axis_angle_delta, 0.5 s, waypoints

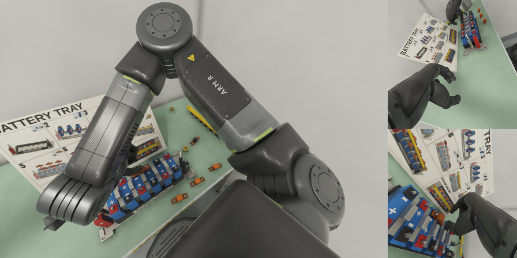R 349 -60 127, 0 -50 -87, 99 -10 6, 11, tips 13 29 123, 15 66 125, 6 45 63, -10 43 56, -22 41 51. L 381 344 153, 0 0 -100, -34 94 0, 40, tips 15 -19 124, 24 -74 125, 6 -74 125, -10 -40 66, -21 -39 59. Base. Head -42 45. Camera 84 -51 531, 48 -47 -74, -67 -74 5

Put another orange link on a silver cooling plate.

right position: 7.0 -15.2 2.3; rotation: 0.15 0.11 0.98 21.2; gripper: 2.1; thumb: 0.2 -0.7 0.1; index: 0.0 0.7 0.0; middle: 0.0 -0.1 1.1; ring: 0.0 -0.1 0.9; little: 0.0 -0.2 0.7
left position: 0.0 -0.1 0.0; rotation: 0.51 0.40 -0.76 0.1; gripper: 4.0; thumb: 0.0 0.0 0.0; index: 0.0 0.0 0.0; middle: 0.0 0.0 0.0; ring: 0.0 0.0 0.0; little: 0.0 0.0 0.0
base: 0.0 0.0 0.0
head: 0.2 0.0
